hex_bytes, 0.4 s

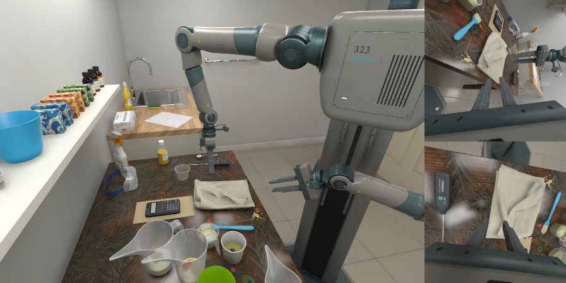R -7 628 904, 5 96 -26, 8 -26 -96, 44. L 258 596 733, -70 53 47, -34 -83 43, 24. Camera 1508, 0 46 89, 100 0 0

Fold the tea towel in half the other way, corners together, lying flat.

61D89280C9337D67D1A77800800800800800800CF2
